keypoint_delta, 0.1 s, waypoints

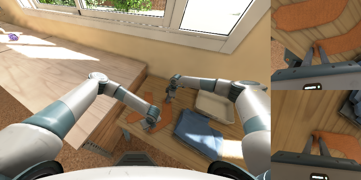R 300 715 485, -1 100 -5, -18 -5 -98, 27. L 104 715 233, 5 100 2, 91 -5 42, 28. Base. Head 0 49. Camera 728, 0 75 66, 100 0 0

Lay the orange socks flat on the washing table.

R500502499501501504500501495 L499503500505500502496500498 B500500500 E498500
